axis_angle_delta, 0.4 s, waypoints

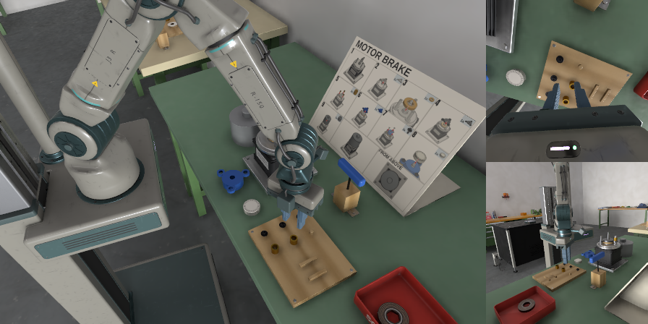R 447 -225 73, 0 0 -100, 57 -82 -1, 28. Base. Camera 247 -672 737, 15 70 -70, 95 -29 -8

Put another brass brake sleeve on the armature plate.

position: -0.8 -2.2 -3.9; rotation: 0.00 0.00 1.00 4.0
base: 0.0 0.0 0.0
